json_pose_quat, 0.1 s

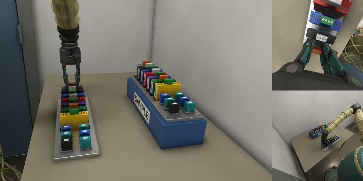R 518 14 95, 1 0 -100, -100 -4 -1, 29. Base. Camera 542 -950 435, 24 90 -37, 97 -24 5
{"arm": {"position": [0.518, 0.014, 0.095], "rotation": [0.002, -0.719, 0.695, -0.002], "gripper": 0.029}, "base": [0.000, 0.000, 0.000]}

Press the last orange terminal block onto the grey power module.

{"arm": {"position": [0.517, 0.013, 0.090], "rotation": [-0.001, -0.720, 0.694, -0.001], "gripper": 0.000}}
